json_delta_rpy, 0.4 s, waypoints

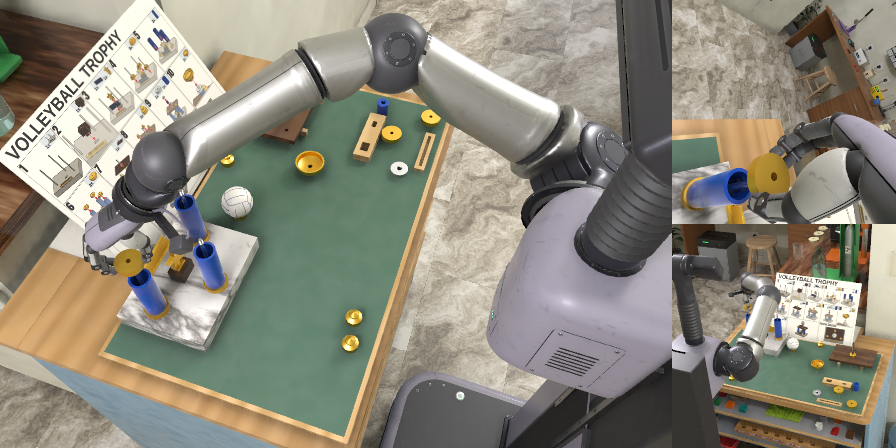R 617 96 193, 3 -4 -100, 82 58 0, 32, tips 13 14 105, 20 59 105, 5 58 105, -8 36 47. Base. Camera 207 372 866, 19 -53 -83, -94 -33 -1

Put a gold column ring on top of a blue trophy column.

{"arm": {"position": {"x": 0.2, "y": 0.1, "z": -5.2}, "grip": 0.21, "thumb": {"thumb_x": 0.2, "thumb_y": 16.3, "thumb_z": -3.0}, "index": {"index_x": -0.9, "index_y": -7.6, "index_z": -1.6}, "middle": {"middle_x": -0.3, "middle_y": -9.6, "middle_z": -3.6}, "ring": {"ring_x": 0.0, "ring_y": 0.0, "ring_z": -0.1}}, "base": {"forward": 0.0, "left": 0.1, "turn_left": 0.0}}
